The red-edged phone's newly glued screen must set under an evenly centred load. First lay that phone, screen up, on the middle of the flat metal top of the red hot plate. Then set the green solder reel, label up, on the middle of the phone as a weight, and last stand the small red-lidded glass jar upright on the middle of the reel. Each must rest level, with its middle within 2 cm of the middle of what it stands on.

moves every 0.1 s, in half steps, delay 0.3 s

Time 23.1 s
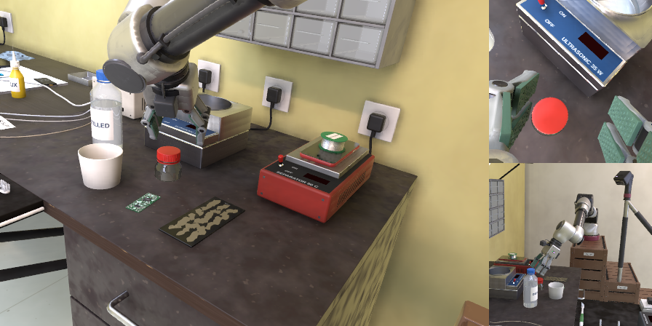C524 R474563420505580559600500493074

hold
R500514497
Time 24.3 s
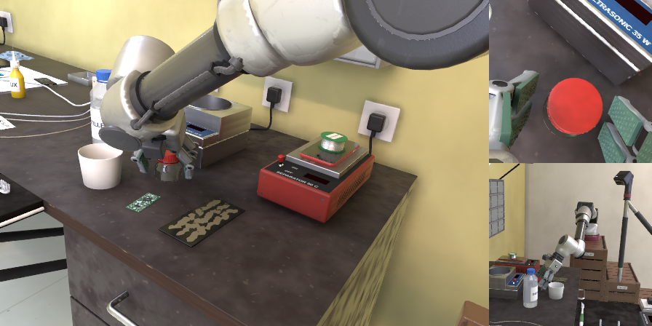C524 R472579420504580560600500493074

hold
hold
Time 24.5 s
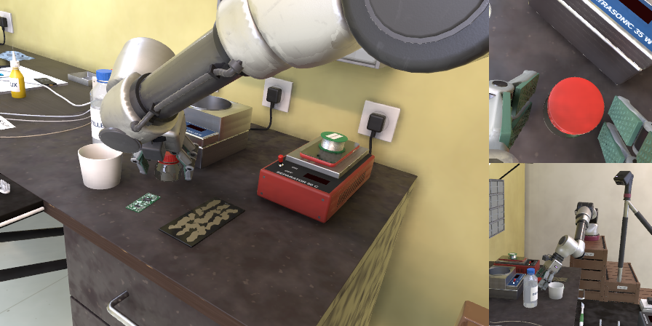C524 R472579420504580560600500493074

hold
hold
hold
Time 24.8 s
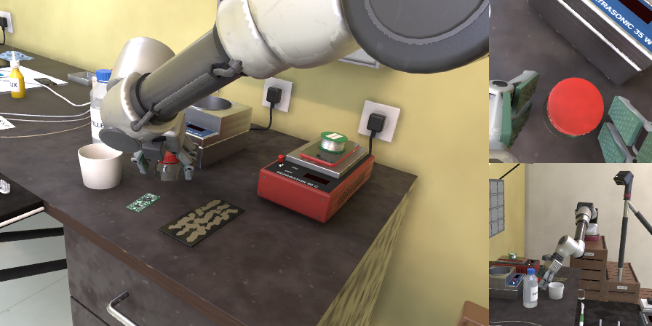C524 R472579420504580560600500493074

hold
hold
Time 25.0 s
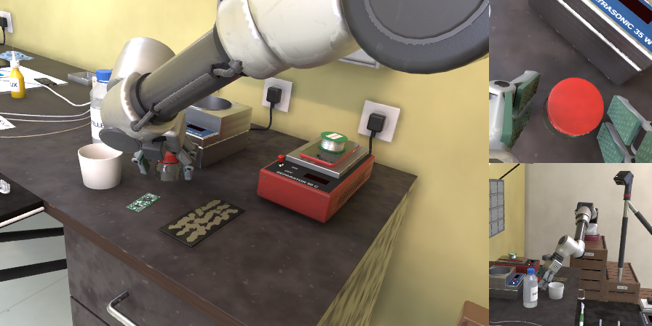C524 R472579420504580560600500493053

hold
hold
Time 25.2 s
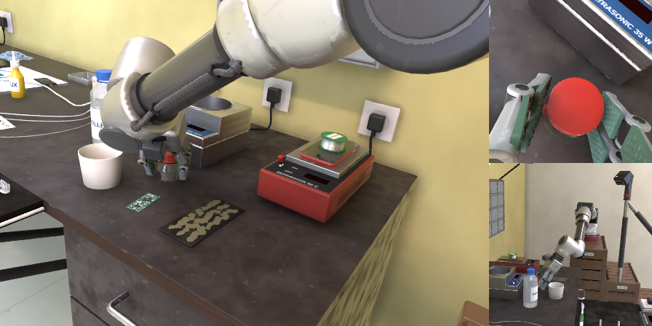C524 R472579420504580560600500493050

R500472497
R502446496
R503428497
R509436498
R507458499
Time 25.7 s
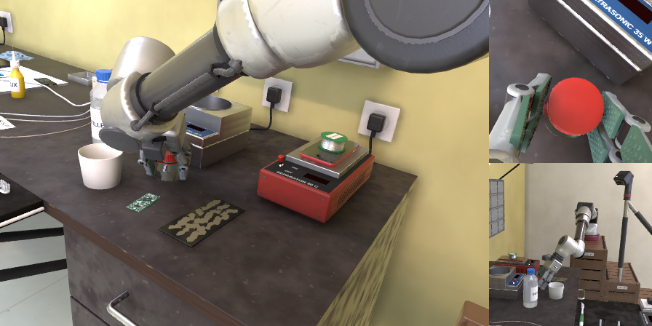C524 R472576420504580560600500493050

hold
hold
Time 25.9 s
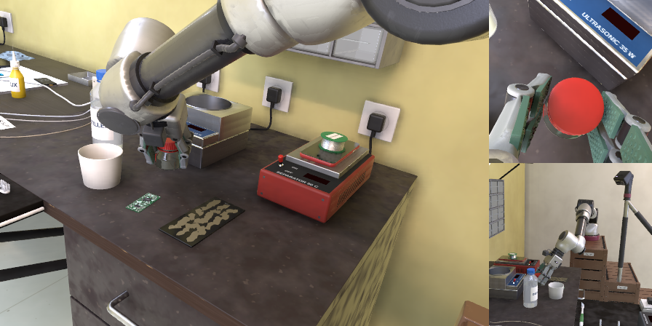C524 R473570420504580560600500493050

hold
R500494497
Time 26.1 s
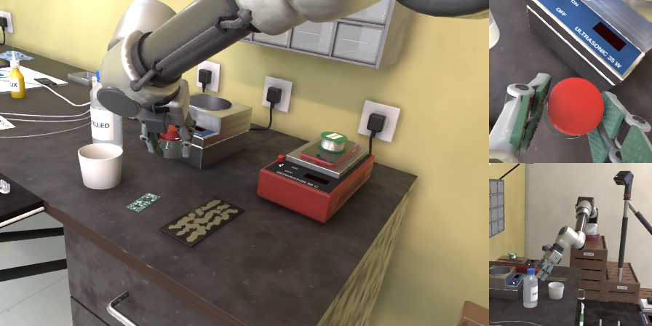C524 R473566420504580560600500493050

hold
hold
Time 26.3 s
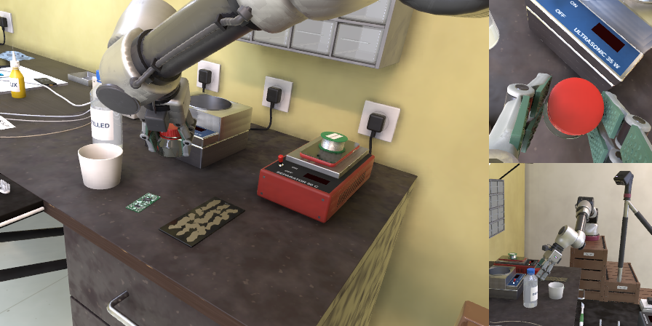C524 R473566420504580560600500493050

R500494497
hold
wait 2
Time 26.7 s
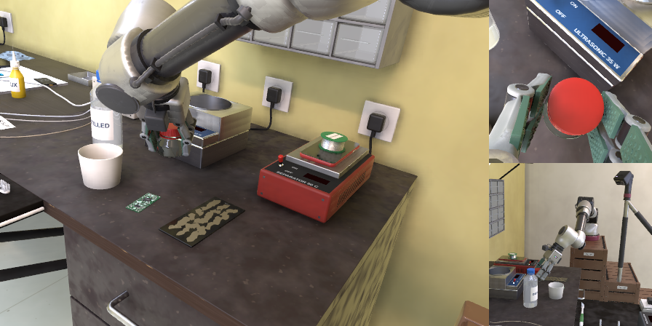C524 R473566420504580560600500493050

R510474499
R524452500
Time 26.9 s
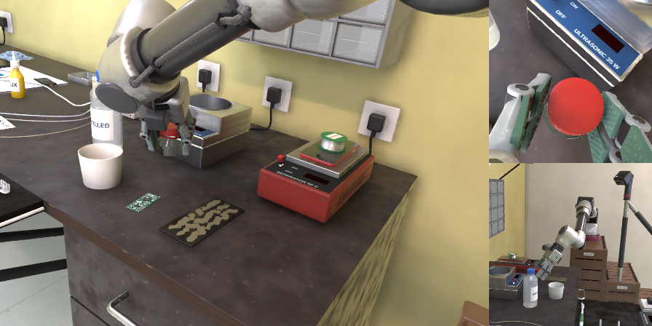C524 R473566420504580560600500493050

R548432502
R570436506
R590446510
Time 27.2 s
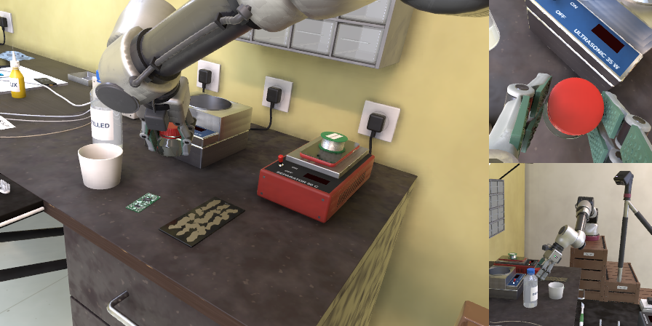C524 R474563420504580560600500493050

R601462511499500499500
R607476511
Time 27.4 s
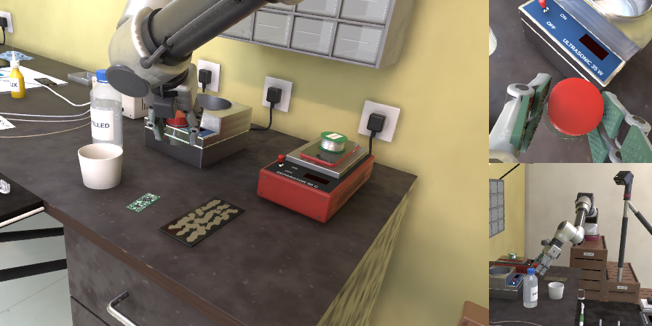C524 R479557421504580561600501493050

R607482511
R607484511
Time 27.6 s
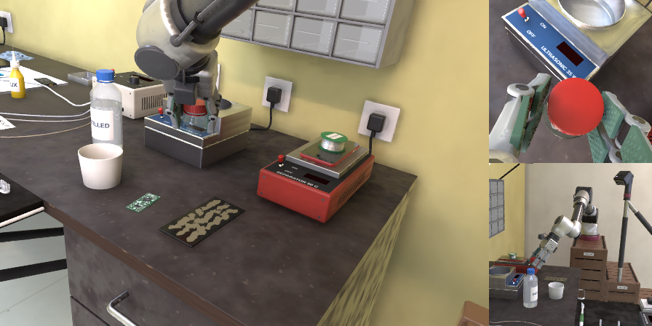C524 R489553422504580560600501493050

R607484511
R610484511
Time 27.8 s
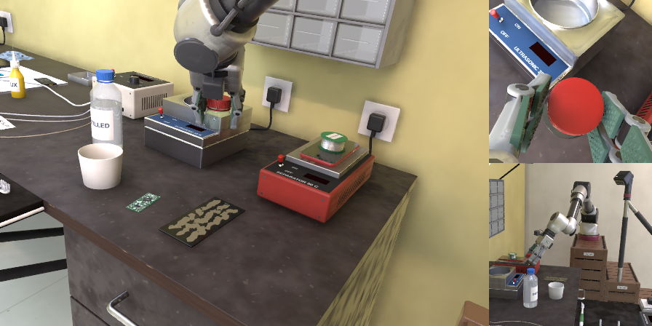C524 R499551423504580560600500493050

R610486511
R608486512
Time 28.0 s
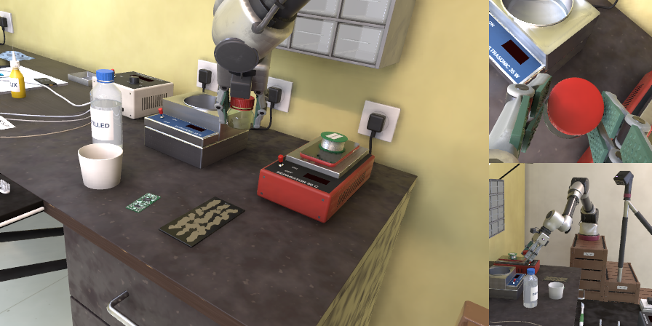C524 R510550425504580560600500493050

R607486511
R604490511
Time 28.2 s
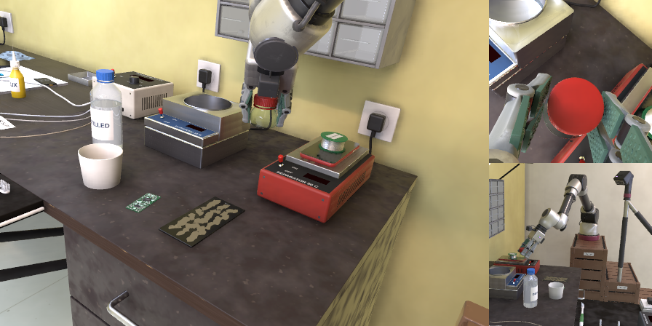C524 R518549426504580560600500493050

R599496511
R579510507
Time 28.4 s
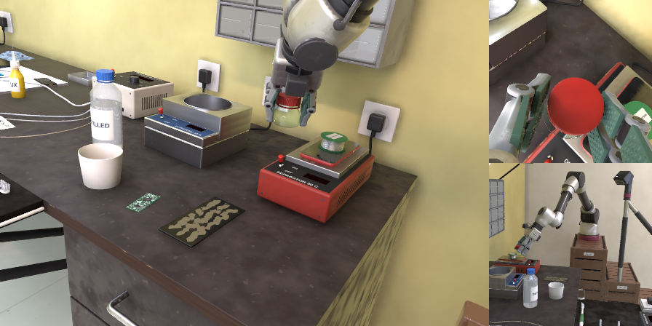C524 R532548428504580560600500493050

R555518504
R527524500
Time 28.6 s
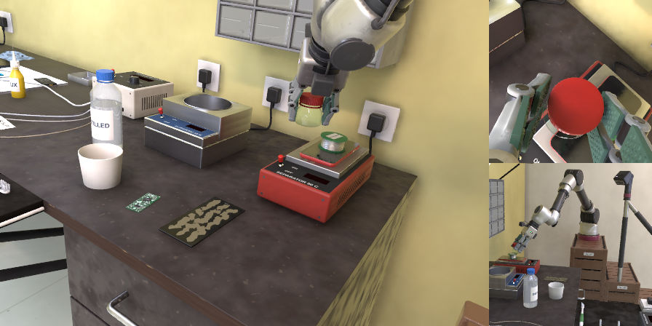C524 R542547429504580560600500493050

R511522498
R500510497
